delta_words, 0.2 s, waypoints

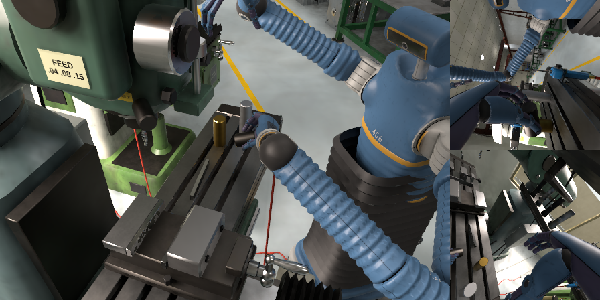R 26 376 965, 0 100 0, -96 0 -26, 116, tips 15 -27 139, 23 111 142, 6 111 142, -11 111 137. L 70 638 803, -47 71 53, -38 38 -84, 37, tips 15 -21 146, 23 -74 142, 5 -72 143, -10 -65 137. Camera 733, 0 64 77, 100 0 0

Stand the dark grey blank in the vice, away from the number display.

R right 0 tipaway 0 L left 12 up 13 near 13 tipaway 3 ccw 6 tipright 6 close 15t503460495i497527491m500520493r500500500
